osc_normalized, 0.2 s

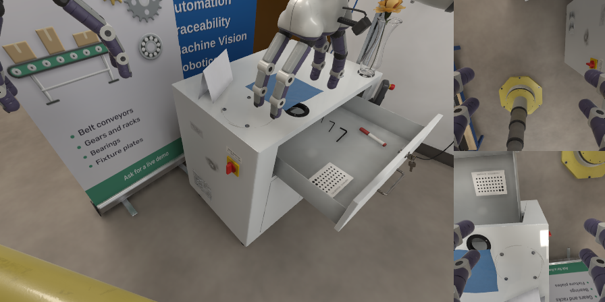R 723 2 1076, 1 0 -100, -80 60 -1, 186, tips 29 -106 235, 29 106 235, -29 106 235, -29 -106 235. L 490 466 1159, 1 0 -100, 78 -62 1, 187, tips 29 106 235, 29 -106 235, -29 -106 235, -29 106 235. Camera 149 23 1402, 67 20 -71, 29 -96 0

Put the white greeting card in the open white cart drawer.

[0.050, 0.062, -0.011, -0.013, -0.077, 0.117, -0.72, 0.000, 0.028, -0.004, 0.000, -0.054, -0.003, 0.000, -0.054, -0.003, 0.000, 0.054, -0.004, 0.049, 0.024, -0.028, 0.021, -0.067, -0.064, -0.71, 0.000, -0.029, 0.002, 0.000, 0.061, 0.003, 0.000, 0.061, 0.003, 0.000, -0.061, 0.003]
